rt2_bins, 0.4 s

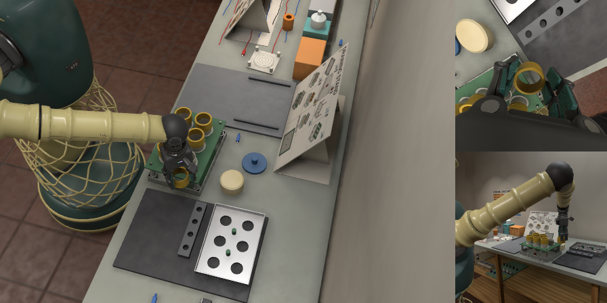R 795 -149 154, 0 0 -100, -52 -86 0, 55. Camera 1346 -692 1354, -33 48 -82, 83 56 -1

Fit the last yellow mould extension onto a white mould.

0 108 180 151 128 128 128 151
